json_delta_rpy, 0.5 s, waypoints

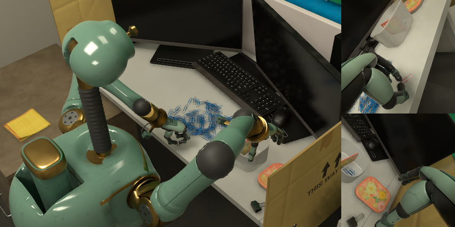R 424 -187 972, 0 0 -100, 100 0 0, 81, tips 13 -10 103, 18 89 104, 3 89 105. L 386 141 775, 5 -4 -100, -84 54 -6, 0, tips 15 -28 91, 16 -44 92, 6 -37 56. Camera -259 -736 1888, 43 61 -67, 77 -63 -8

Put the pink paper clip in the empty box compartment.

{"right": {"position": {"x": 0.1, "y": -0.4, "z": 0.1}, "rotation": {"roll": 0.0, "pitch": -0.1, "yaw": 0.0}}, "left": {"position": {"x": 47.6, "y": -43.3, "z": 71.9}, "rotation": {"roll": 0.7, "pitch": 1.1, "yaw": 10.6}, "thumb": {"thumb_x": 0.7, "thumb_y": -3.5, "thumb_z": -1.3}, "index": {"index_x": -0.6, "index_y": 2.3, "index_z": -1.7}, "middle": {"middle_x": 0.0, "middle_y": 0.0, "middle_z": -0.1}}}
